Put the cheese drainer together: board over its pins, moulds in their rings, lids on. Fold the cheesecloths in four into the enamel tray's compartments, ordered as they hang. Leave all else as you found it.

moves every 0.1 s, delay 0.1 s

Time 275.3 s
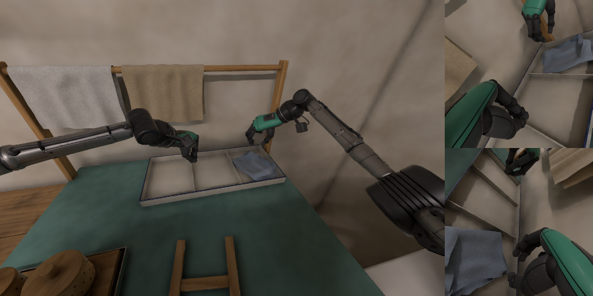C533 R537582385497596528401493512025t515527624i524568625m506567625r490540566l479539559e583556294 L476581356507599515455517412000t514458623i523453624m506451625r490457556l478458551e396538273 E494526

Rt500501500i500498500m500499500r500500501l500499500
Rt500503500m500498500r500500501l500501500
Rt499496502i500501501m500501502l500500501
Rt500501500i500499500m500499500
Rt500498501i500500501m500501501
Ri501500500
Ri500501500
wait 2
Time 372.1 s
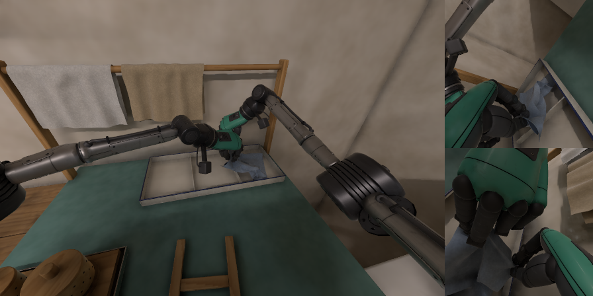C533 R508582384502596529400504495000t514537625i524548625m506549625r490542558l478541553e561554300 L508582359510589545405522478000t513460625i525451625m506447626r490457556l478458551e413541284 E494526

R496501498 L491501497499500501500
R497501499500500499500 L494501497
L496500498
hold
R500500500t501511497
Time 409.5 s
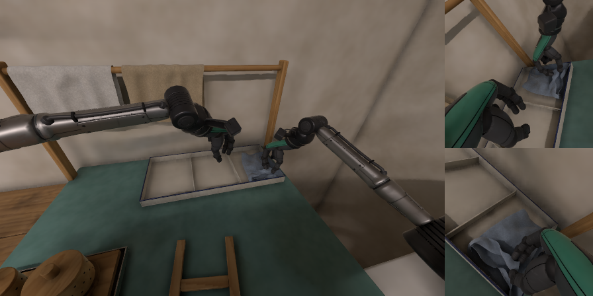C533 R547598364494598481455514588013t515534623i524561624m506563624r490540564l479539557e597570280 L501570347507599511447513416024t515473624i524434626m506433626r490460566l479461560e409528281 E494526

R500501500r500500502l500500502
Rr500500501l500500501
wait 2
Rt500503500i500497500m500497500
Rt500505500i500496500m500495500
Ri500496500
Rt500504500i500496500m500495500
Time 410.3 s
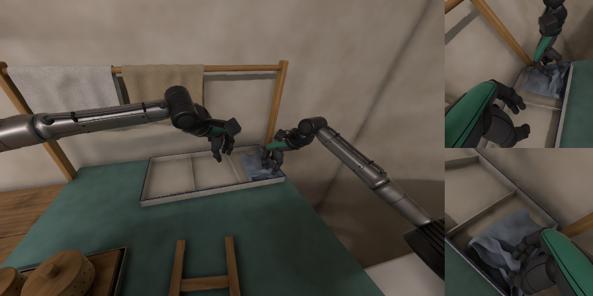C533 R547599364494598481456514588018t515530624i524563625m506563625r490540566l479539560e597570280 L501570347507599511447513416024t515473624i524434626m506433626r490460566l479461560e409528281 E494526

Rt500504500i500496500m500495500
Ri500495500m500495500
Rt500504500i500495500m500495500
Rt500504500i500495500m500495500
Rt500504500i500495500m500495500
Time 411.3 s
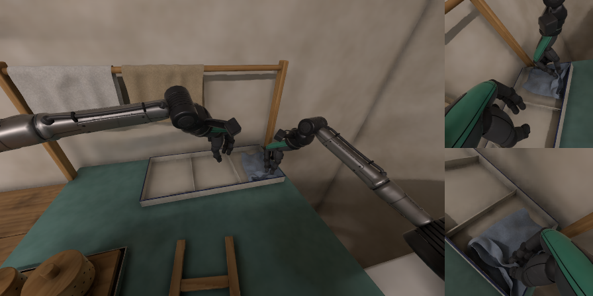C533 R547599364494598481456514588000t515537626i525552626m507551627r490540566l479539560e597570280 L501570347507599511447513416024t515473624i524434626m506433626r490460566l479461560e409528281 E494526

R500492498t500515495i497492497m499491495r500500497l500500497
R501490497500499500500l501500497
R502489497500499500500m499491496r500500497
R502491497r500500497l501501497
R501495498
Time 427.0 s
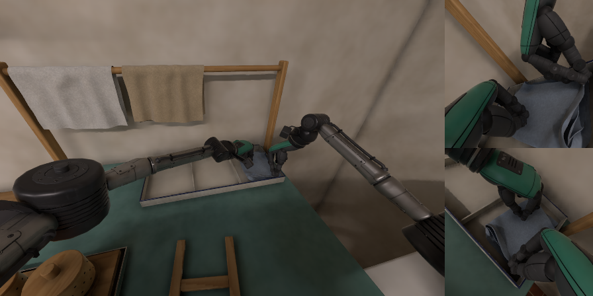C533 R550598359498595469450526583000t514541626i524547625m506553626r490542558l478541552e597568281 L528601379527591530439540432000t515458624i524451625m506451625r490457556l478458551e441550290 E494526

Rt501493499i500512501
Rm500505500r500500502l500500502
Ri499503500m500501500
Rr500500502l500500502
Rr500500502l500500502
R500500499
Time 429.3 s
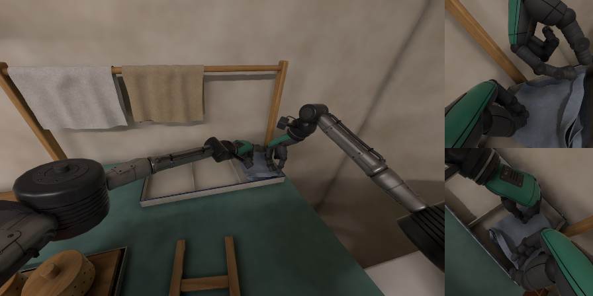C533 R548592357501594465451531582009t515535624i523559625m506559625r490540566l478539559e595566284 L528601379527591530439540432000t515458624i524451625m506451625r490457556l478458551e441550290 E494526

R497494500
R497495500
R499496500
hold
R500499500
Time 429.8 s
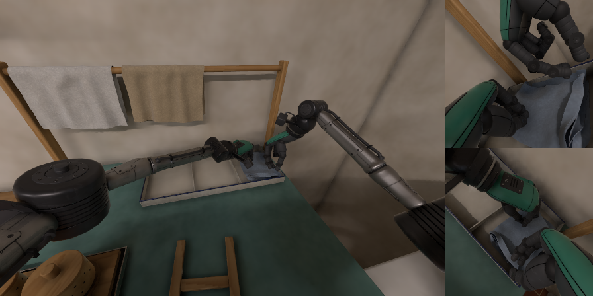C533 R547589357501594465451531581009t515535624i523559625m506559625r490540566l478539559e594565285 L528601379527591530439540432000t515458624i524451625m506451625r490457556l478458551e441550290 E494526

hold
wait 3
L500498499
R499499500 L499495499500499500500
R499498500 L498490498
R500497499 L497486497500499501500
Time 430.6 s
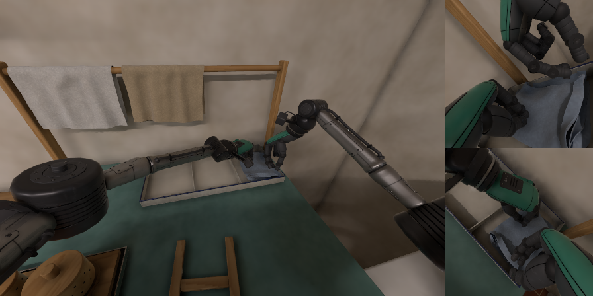C533 R547589357501594465451531581009t515535624i523559625m506559625r490540566l478539559e594565285 L527600379527591530440540431000t515458624i524451625m506451625r490457556l478458551e441550290 E494526

R500495499501500501500 L496484496499499501500
R499492499502501501500 L496483494499498501500
R498491500502501501500 L496484493499498501500
R498491500502501501500 L496486493499498501500t501495499i499501500m500501499r500500501l500501501
R498493500502501501500 L496490495r500501503l501501502
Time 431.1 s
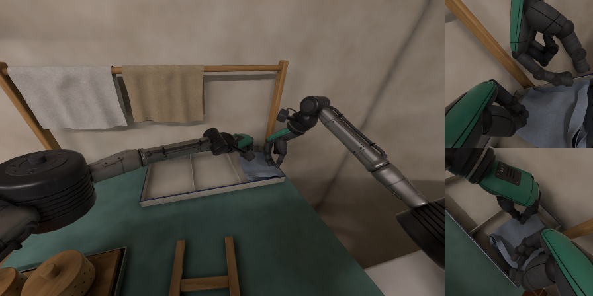C533 R546586357500594467451529583009t515535624i523559625m506559625r490540566l478539559e594564285 L525592377524592530441539429000t515458624i524451625m506451625r490457556l478458551e436546291 E494526

R498495499 L497493496499499501500r500502504l501502503
R499497499501500501500 L498496498t500496498r500501504l501501503
Lr500501503l500501503
R500499500 L500499500
Lt501493498i499502499m500502499
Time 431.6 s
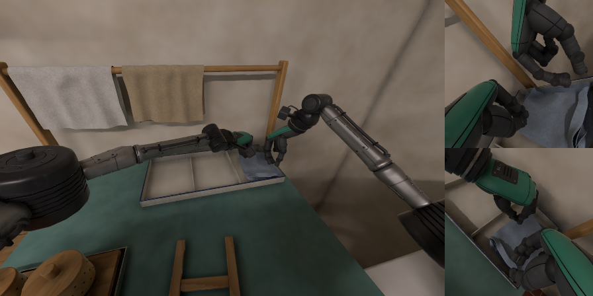C533 R546584357498595469451526583009t515535624i523559625m506559625r490540566l478539559e595564284 L524590375523593529442537428000t515459624i523451625m506450625r490459561l479460555e434544290 E494526

Lt501492498i499502499m500503499r500500499l500500499
Lr500499498l500499498
Lt501494498m500502499
Lt501495498i500500499m500501499r499500500l501500500
Ll501501501
Lt501494498m500502499r500501502
Lt501492498i500501500r500500501
Lr500499499l500499499
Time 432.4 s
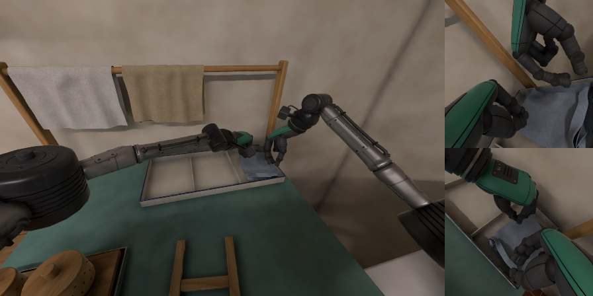C533 R546584357498595469451526583009t515535624i523559625m506559625r490540566l478539559e595564284 L524590375523593529441537428000t514459624i523452625m506450625r490459561l479460555e434544290 E494526

Lt501493498
Lt501495498i500501499m500502499r500500499
Lr500501501l501500501
hold
hold
hold
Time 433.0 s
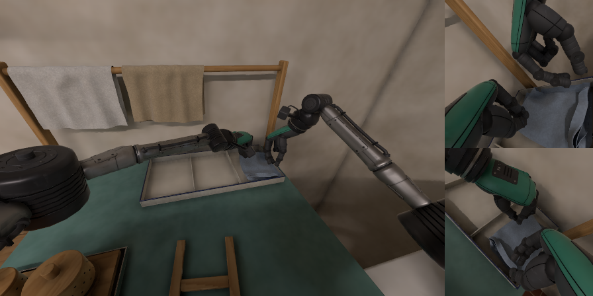C533 R546584357498595469451526583009t515535624i523559625m506559625r490540566l478539559e595564284 L524590375523593529441537428000t514459625i523452625m506450625r490459561l479460555e434544290 E494526

Lt501494498
hold
hold
Lt501493498
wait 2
Lt501494499
hold
Lt501495499m500501499l500501501
Lt501496498i500499500r500500501
Lt501496498r500500502l500501502
Lt501495498r500500502
Lt501492498i500500499m499502499r500500501
Lt501491498m499503499r500500498l500499498
Rt500497500i500503500m500503500 Lt501492498i500498501m500502499l501500498
Rt500491500i500509500m500509500 L499499499t501500499i501492502m501495500r500500499l501500499
R500498499t500486500i500514500m500514500 L498497498499499500500t501515500i502482502m501482501r500500502l500500502
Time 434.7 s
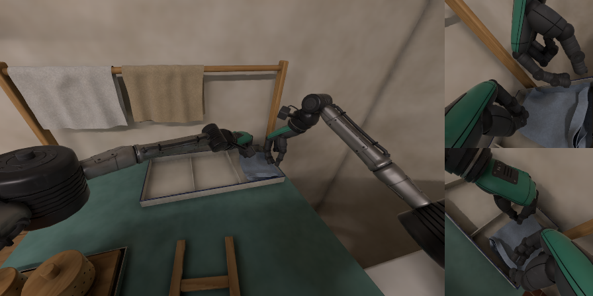C533 R546584357498595469451526583012t515534624i523560625m506560625r490540566l478539559e595564284 L524590375523593529441537428000t514458625i524451625m506450625r490459561l479460556e434544290 E494526

R499495499501500500500t500483500i500516500m500516500 L494493496499498500500t500525500i501475500m501477500r500499503l500500503
R498491499502501500500 L490488492499497501500t500525500i500478499m499479500r500499503
R497488499502501501500 L483482488498495501500i499484498m499486500r500500502l500500502e480486497
R496484498503501501500 L478477484497493502500
R495481497504501501500 L474474482496491502500t500502500m500497500r500501501
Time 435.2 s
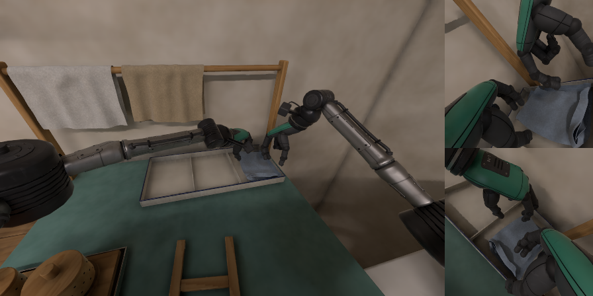C533 R545580357497596471452524584047t515516624i523578625m506578625r490540566l478539559e595564284 L519584372521594528445535424045t515483624i524423626m506423625r490459565l478461559e429541289 E494526

R494479496504502501500 L473472480496491502500
R494479496504502501500 L472470480495491502500
R493479497504502501500 L471470479495491503500
R492478498504501501500 L471469481495490502500e479478488
R490477498504501501500 L471469483496490502500
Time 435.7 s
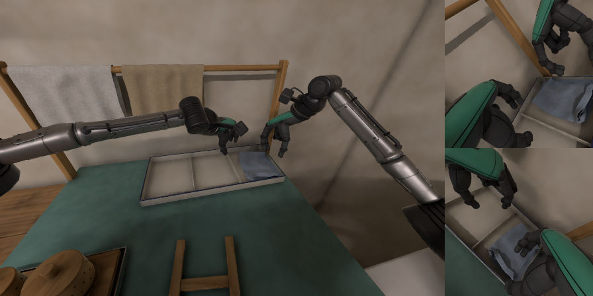C533 R542570356495598478454517587048t515515624i523578625m506578625r490540566l478539559e596562285 L505570362513596525457528414048t515485624i524421625m506422625r490460566l478460559e416532285 E494526

R487473499505502502500 L471468485496491501500
R484472499505503502500 L470468486496491500500
R480469500506503503500 L470466489496491498500
R477468500506503503500 L470466492497491498500
R476466500506503503500 L469466493497491498500e485485486
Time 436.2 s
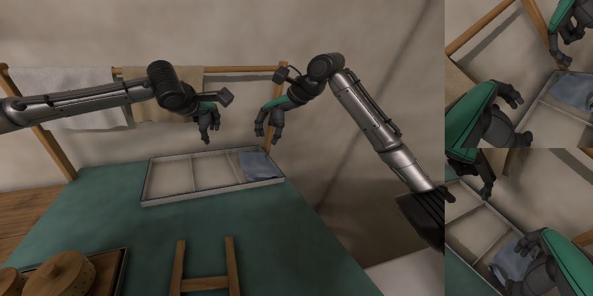C533 R534557356490599488457507590048t515515624i523578625m506578625r490540566l478539559e593558288 L490554355511597521472523407048t515485624i524421625m506422625r490460566l478460559e406525279 E494526

R475466499506503503500e491493507 L469467493497491498500e486485485
R476466499507503503500e487486511 L469466492498491497500
R477467499506503503500e486486511 L469467491498491497500
R477465499506503503500 L469465492497491498500
R477467499507503503500 L469466492497491498500
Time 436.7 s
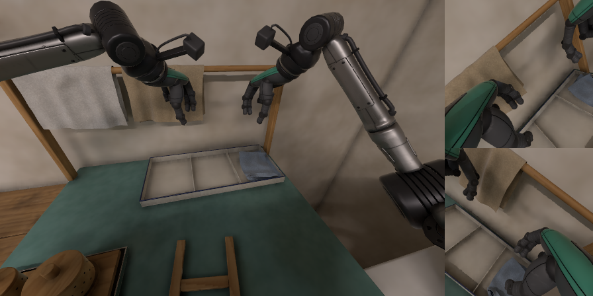C533 R521540356485599499462495592048t515515624i523578625m506578625r490540566l478539559e586551294 L475537351512597519489521403048t515485624i524421625m506422625r490460566l478460559e398518271 E494526

R477467499507503503500 L470466493498491498500
R476467500507503504500 L471466495498491497500
R474467502507503504500 L470468499498491497500
R473468506508504504500 L469470503499492497500
R471469509509504503500 L468472508500492498500e499490493
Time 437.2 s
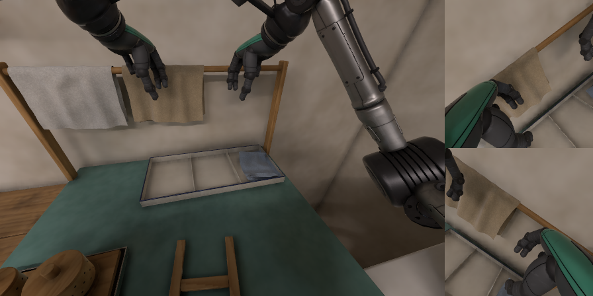C533 R509523357480597512468482593048t515515624i523578625m506578625r490540566l478539559e577543298 L459521349514597518505517402048t515485624i524421625m506422625r490460566l478460559e394514266 E494526

R470470511510504503500 L468472511500492498500
R469472512510504504500 L469473515500493498500
R470473514510504504500 L470474518500494497500
R471478517509504503500 L472479521500494498500
R473483522507503503500 L474483524501495498500
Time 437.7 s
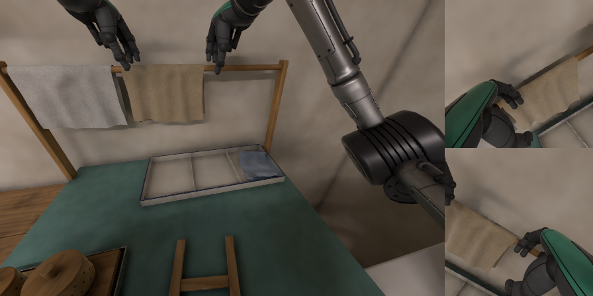C533 R494508364476593528476466591048t515515624i523578625m506578625r490540566l478539559e565534301 L444507356517597519517516403048t515485624i524421625m506422625r490460566l478460559e396510264 E494526

R477491527505502502500 L478491527501496499500
R482497531504501501500 L481498529
R487504530 L487505527
R490508525 L492509523
R493511517 L497512515e504502504
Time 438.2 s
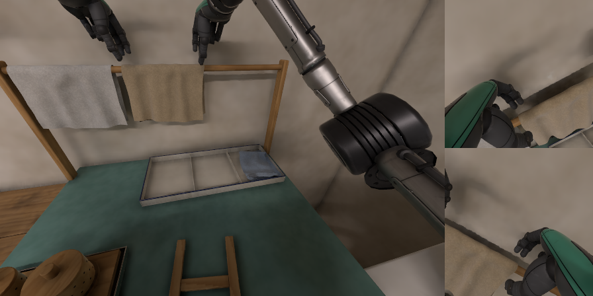C533 R484505377475590535479460589048t515515624i523578625m506578625r490540566l478539559e554528301 L435504368517597520522516404048t515485624i524421625m506422625r490460566l478460559e402508269 E494526

R496511511e498502500 L499512509
R498510506 L500509504
R499505502 L502506502
R499506501 L502506501
hold
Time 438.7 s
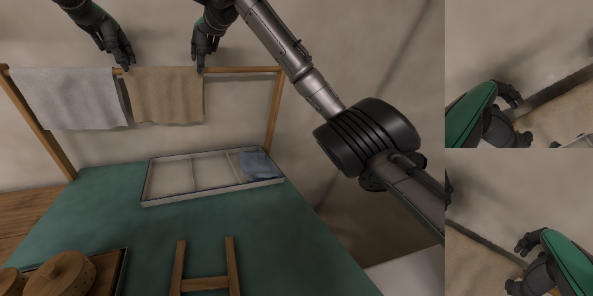C533 R482511383475590535479459589048t515515624i523578625m506578625r490540566l478539559e551530301 L434511374517596520522517404048t515485624i524421625m506422625r490460566l478460559e403510271 E494526

hold
hold
hold
hold
hold
hold
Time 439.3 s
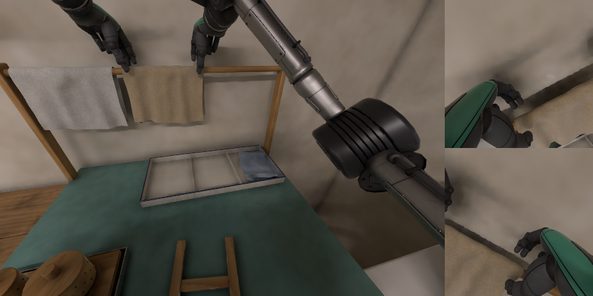C533 R482511383474590535479459589048t515515624i523578625m506578625r490540566l478539559e551530301 L434511374517596521522517404048t515485624i524421625m506422625r490460566l478460559e403510271 E494526

R500501500 L500500500
L501501500
R499502500 L502503500
R499504501500501501500 L502505500
R498506501 L502506501
R498507502 L502506501500499500500
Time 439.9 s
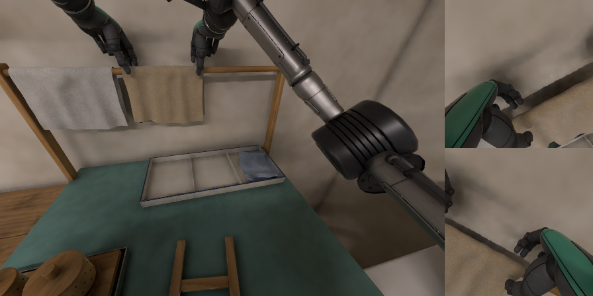C533 R481513383474590535480459589048t515515624i523578625m506578625r490540566l478539559e551531301 L435513374517596521522517404048t515485624i524421625m506422625r490460566l478460559e402511271 E494526

R498506502 L503505501
R499505502 L503504501
R499503501 L502503501
hold
hold
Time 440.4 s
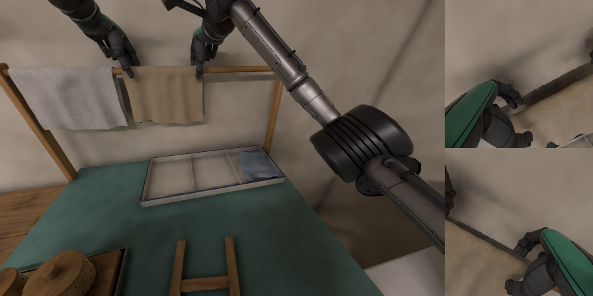C533 R480515384474590535480459589048t515515624i523578625m506578625r490540566l478539559e551532302 L436515375516596521523517404048t515485624i524421625m506422625r490460566l478460559e402512271 E494526

L500500500
R501500499
hold
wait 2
Rt500506500i500495500m500496500 Lt500494500i500505500m500505500
hold
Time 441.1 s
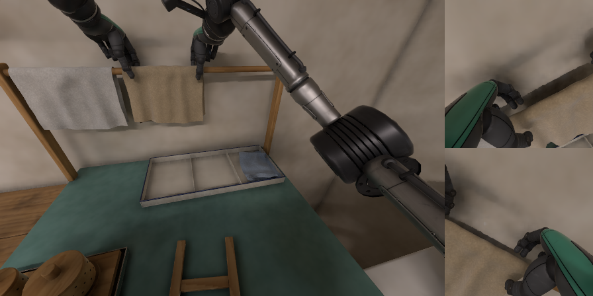C533 R480516384474590535480459589048t515515624i523578625m506578625r490540566l478539559e551533302 L436515375516596521523517404048t515485624i524422625m506422625r490460566l478460559e402512271 E494526

Rm500496500 Lm500505500
Rt500504500i500496500m500496500 Lt500496500i500505500m500505500
Rt500504500i500496500m500496500 Lt500496500i500505500m500505500
Rt500504500i500496500m500496500 Lm500505500
Rt500504500i500496500m500496501 Lt500496500i500505500m500505500
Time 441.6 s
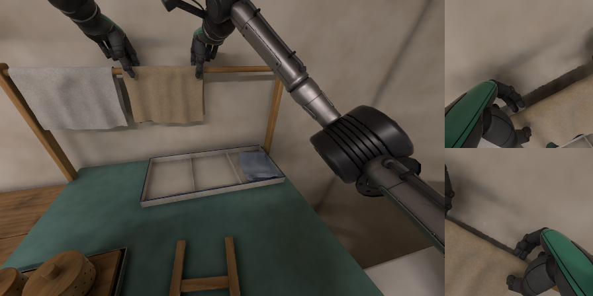C533 R481516384474590535480459589033t515523624i523570625m506571625r490540566l478539559e552533302 L436515375516596521523517404032t515477624i524430625m506430625r490460566l478460559e402512271 E494526

Rt500504500i500496500m500496501 Lt500496500i500505500m500505500
Rt500504500i500496500m500496500 Lt500496500m500505500
Rt500505500i500496500m500494500 Lt500496500i500505500m500505500
Rt500505500i500496500m500494500 Lt500496500i500505500m500505500
Rt500505500i500495500 Lt500496500i500505500m500505500
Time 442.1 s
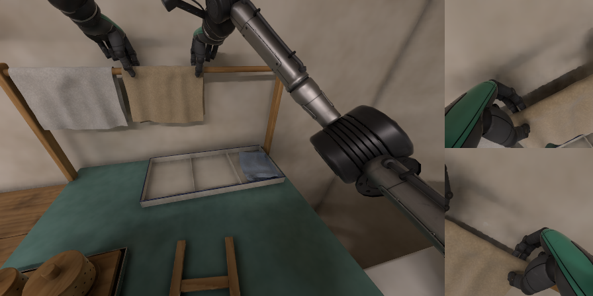C533 R481516384474590535480459589022t515529625i524566625m506566626r490540566l478539559e552533302 L436515375516596521523517404020t515472624i524436625m506437626r490460566l478460559e402512271 E494526

Rt500505500i500495500m500493499 Lt500495500i500505500m500506500
Rt500506500i500494500m500497499 Lt500494500i500506500m500507499
Rt500507499i500492499 Lt500497499i499507499m500503498
Rt500505499i499496499m499495498 Lt500496499i499505499m500505498
Rt501510497i499493498m499492497r500500499l501500499 L501501499t500490498i499506498m500507497
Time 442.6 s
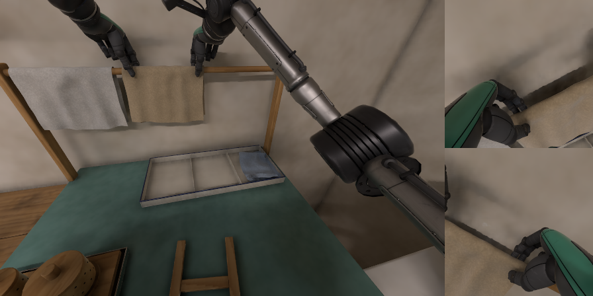C533 R481515384474590536480459589019t515531626i525564627m507565627r490540566l478539559e551532302 L436515375516596521523517404019t515472625i525439627m507438627r490460566l478460559e402512271 E494526

Rt501512497i498492498m499491497r500500497l501500497 Lt501487497i499507498m499509497r500500497l501500497
Ri499492498m500491497
Rr500500497 Lr500500497
Rr500500497l501500498 Lr500500497l500500498
Rl501501498 Lr500500497l500500498
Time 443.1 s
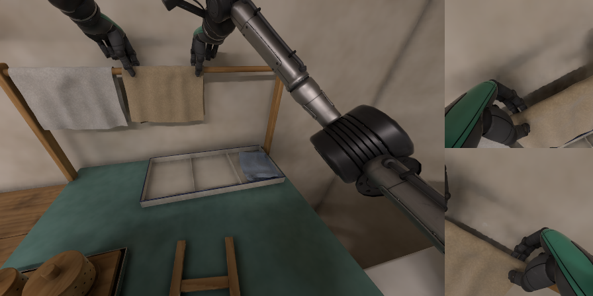C533 R481515384474590536480459589019t515531625i524564627m507565627r490540563l479539556e551532302 L436515375516596521523517404018t515471625i525439627m506439627r490460563l479460556e402512271 E494526

Rr500500497l500501498 Ll500500498
Rl500500498 Lr500499497l500499498
Rr500501498l500500498 Ll500499498
Rr500501498l500501498
Lr499499499l500499499
Rr500501499
R499500499r500502499 L501500499
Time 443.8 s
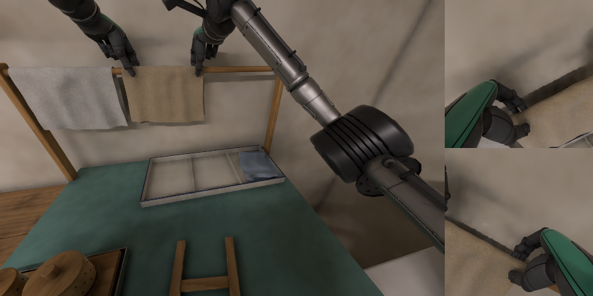C533 R481515384474590536480459589019t515531625i525564627m507565627r490541558l478541552e552532302 L436515375516596521523517404018t515471625i525439627m506439627r490459558l478459553e402512271 E494526

R499499498 L501499498r500499499
R499497498 L501497498
R500496497 L501496498
R500496496 L501495498
R501495496 L501494497
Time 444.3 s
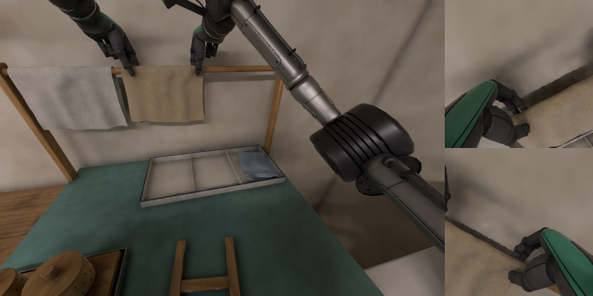C533 R480515384474590535480459589018t515531625i524563626m507564627r490542557l478541552e551532301 L436515375516597520523516404018t515471625i525439627m506439627r490458557l478459552e403511271 E494526

R501495496 L501493496
R501495496 L501494496
R501496496 L501495497
R501497497 L501497497
L500499499t500495499i499503499m500507497
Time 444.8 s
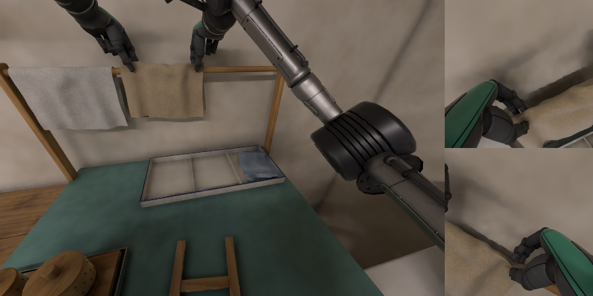C533 R481513383474590536480459589008t516538624i524558625m507562626r490542557l478541552e551531302 L436512374517596521523517404008t516464624i524443625m506440627r490458557l478459552e403511272 E494526

R500500499 L500500499
R500499499i500498499 L500500499
R500498498m500495499 L500500499
L500499499t500498499i500502499m500505498
R501498499 L500498499
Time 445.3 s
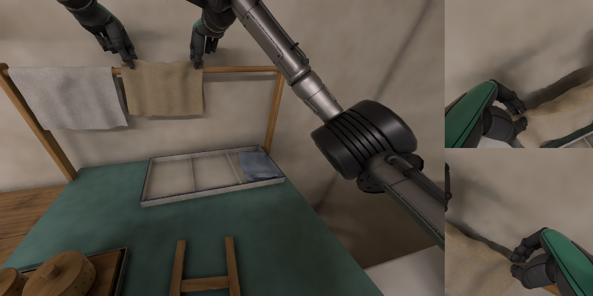C533 R481512383474590535480459589002t516541623i524557624m506559625r490542557l478541552e551530301 L436511374516596521523517404002t516461623i523445625m506443625r490458557l478459552e404510272 E494526

Rt500502499i499498500 L500498499
R501498499 L500498499m500503499
L500498499
R500497499 Lt500498500
R500497499 L501498499
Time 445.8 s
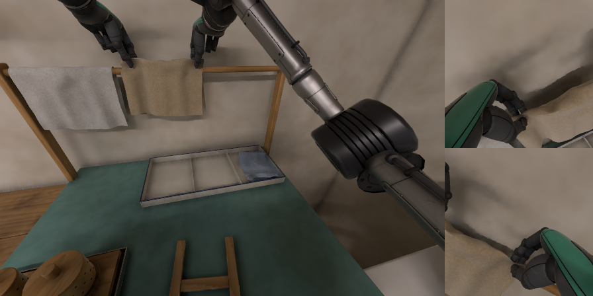C533 R481511382474590535480459589001t516541623i523556625m507557625r490542557l478541552e551530301 L436510374516596521523517404000t515461623i524445625m506446624r490458557l478459552e404510272 E494526

R500497498 L500498499
R501498498 L500497499i499502500
R501497499 L500497499m500502500
L500497499t500497499
R500498499 L500498499i500502499
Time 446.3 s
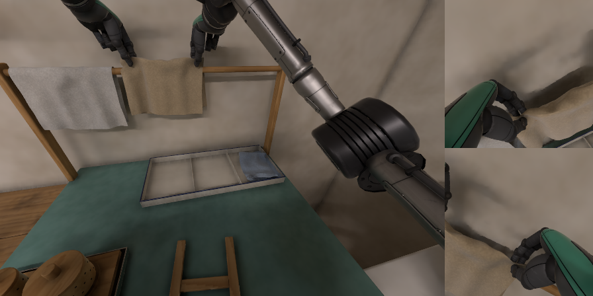C533 R481510382474590535480459589001t516541623i523556625m507556625r490542557l478541552e551530301 L436509374516596521523517404000t515461623i523446625m506446624r490458557l478459552e404509272 E494526

Li500503499m499502499
hold
hold
Lm500502499
hold
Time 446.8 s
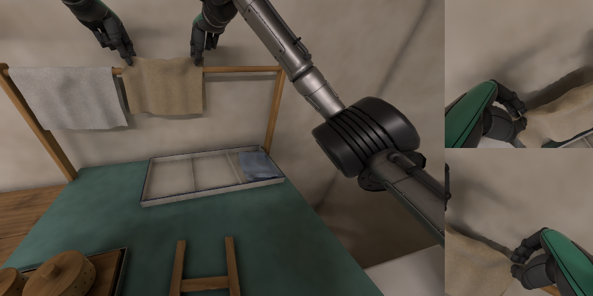C533 R481510382474590535480459589001t516541623i523556625m507556625r490542557l478541552e551529301 L436509373516596521523517404000t515460623i524447625m506447624r490458557l478459552e404509272 E494526

hold
hold
hold
hold
hold
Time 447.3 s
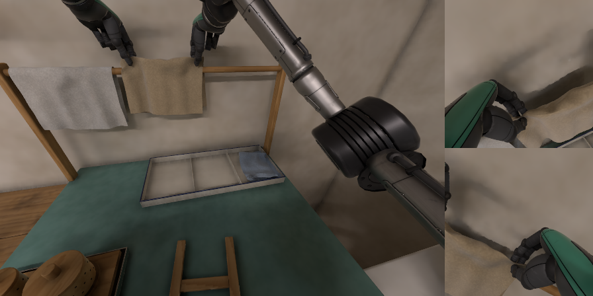C533 R481510382474590535480459589001t516541623i523556625m507556625r490542557l478541552e551529301 L436509373516596521523517404000t515461623i524447625m506447624r490458557l478459552e404509272 E494526

L500499499
R500498499499500500500t501507498i500497499m499496498 L500498498t501493498i499504499m500504499
R500495498t501508498i500496499r500500499l500500499 L501495495t501491497m500504498l500500499
R501492495498500500500t501508497 L502492492i499505498m500505498r500499499
R502489491497500499500t501509497i499495498m500495498 L503489487t501491497
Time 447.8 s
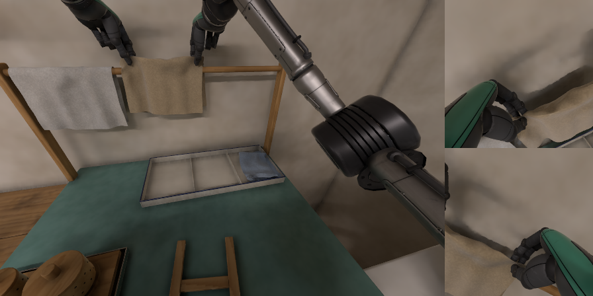C533 R481509381474590535480460589000t515541623i523556625m506556625r490542557l478541552e551529301 L436508373516596521523517404000t515460623i523447625m506448625r490458557l478459552e404509271 E494526

R503487486496499499500r499501499 L505488482499500500500
R504488480495499499500l500501500 L506488477r500500499
R506492475495500499500 L506490474499501500500
R507494472495500498500 L507494471499501500500
R507495472495500498500 L507497470498500499500
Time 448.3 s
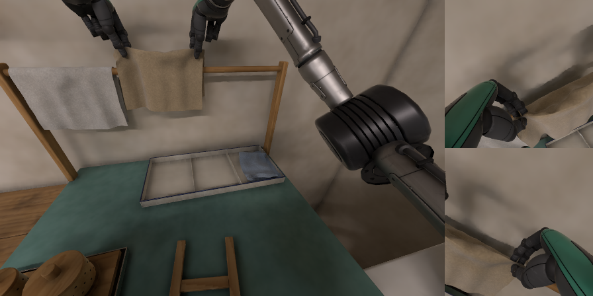C533 R483504373475593528479466592000t516541623i523556625m506556625r489543556l478542551e551525301 L438503364516597520522516404000t515460623i524447625m506448625r490457556l478459551e401507268 E494526

R507496471496500499500e512499500 L507499470
R508498470496500499500e517497500 L506500470498500500500e488499486
R509502471496500499500e520497499 L507502471
R509504472496500499500e516500499 L508504471498500500500
R509506472496500499500e514505500 L509506471
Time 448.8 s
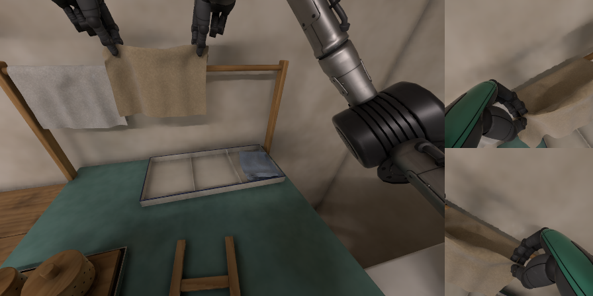C533 R487503359477595522479473594000t515541623i523556625m506556625r489543556l478542551e558524300 L442502348517597518523514404000t515460623i524447625m506448625r490457556l478459551e394507261 E494526

R508507472496499499500 L509507471498500499500
R508511473496499499500 L508511473497501499500
R508510476496500499500 L508510476497501499500
R509516480495500499500e515506498 L508516481496500500500
R509520485494500499500e518504497 L509520486496500500500
